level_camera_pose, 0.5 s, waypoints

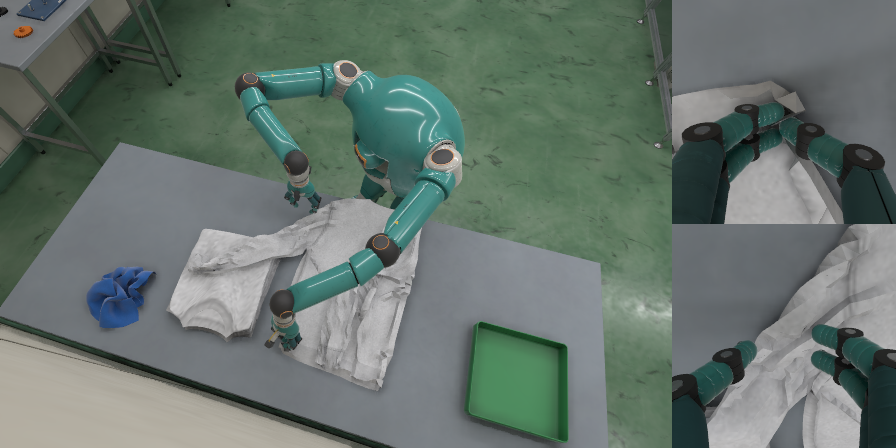R -102 1124 671, 3 100 -3, 97 -4 -26, 43, tips 0 -30 146, 12 30 147, -12 30 147. L -145 1198 231, -6 98 -21, -83 7 56, 0, tips 0 5 143, 12 -8 145, -12 -8 145. Base. Camera 1218, 1 88 47, 100 -1 0
R474781418503600497597496474043t500500500i500500500m500500500 L464800308494598479417507556000t500500500i500500500m500500500 B500500500

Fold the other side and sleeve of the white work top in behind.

R482794422504600499597496475043 Lt500492497i500509496m500507496
